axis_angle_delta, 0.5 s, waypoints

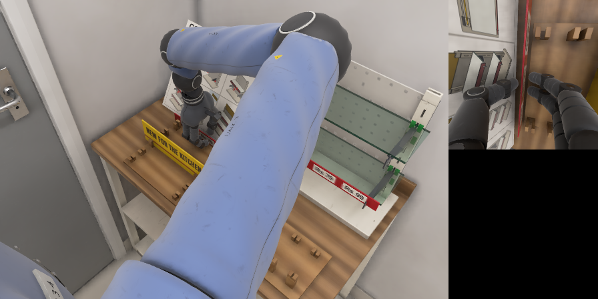R 764 284 39, 21 -1 -98, -98 3 -21, 18, tips 0 -21 177, 15 20 178, -15 20 178. Camera 152 -312 934, 50 43 -75, 65 -76 0

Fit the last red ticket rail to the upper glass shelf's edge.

position: 0.0 0.0 -0.2; rotation: 0.31 -0.80 -0.51 0.9; gripper: 1.3; thumb: 0.0 0.4 0.0; index: 0.0 -0.4 0.0; middle: 0.0 -0.4 0.0
